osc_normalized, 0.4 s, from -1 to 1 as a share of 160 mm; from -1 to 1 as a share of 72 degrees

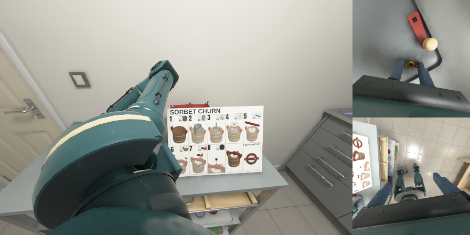R 337 -105 376, 0 0 -100, 0 -100 0, 110. L 38 570 21, 19 8 -98, 41 -91 0, 36. Base. Head 62 35. Camera 71 78 513, 39 73 -57, 88 -47 0

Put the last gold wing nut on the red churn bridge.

[0.000, 0.000, 0.000, 0.000, 0.000, 0.000, -1.00, 0.001, 0.001, 0.027, 0.001, 0.003, 0.002, 0.99, 0.000, 0.000, 0.000, 0.000, 0.000]
